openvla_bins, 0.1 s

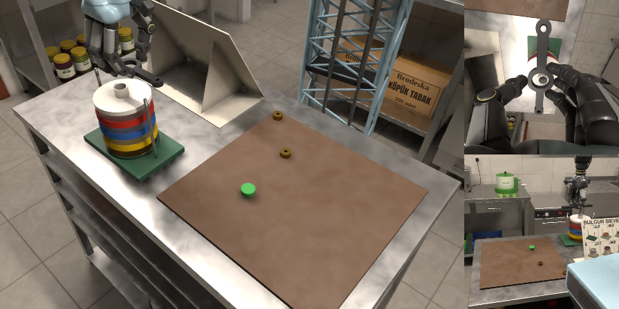R -224 -201 856, 0 72 69, -64 53 -55, 51, tips 0 -40 176, 30 17 177, 0 34 178, -30 18 178. Base. Camera 718, -1 -72 -69

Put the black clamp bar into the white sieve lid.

121 128 131 127 129 129 60 128 128 128 128 128 128 128 128 128 128 128 128 128 128 128
